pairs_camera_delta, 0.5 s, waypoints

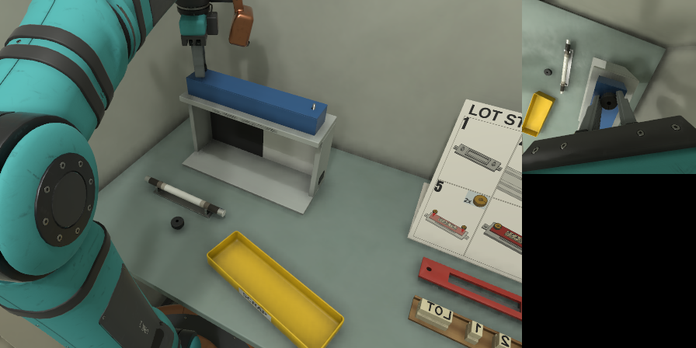R -133 -234 784, -1 72 70, -4 -70 72, 27. Camera 627, 2 -72 -69

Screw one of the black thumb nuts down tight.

position x=+0 y=+0 z=+0 rotation rx=-1.0 ry=+36.9 rz=+35.6 grip=-4
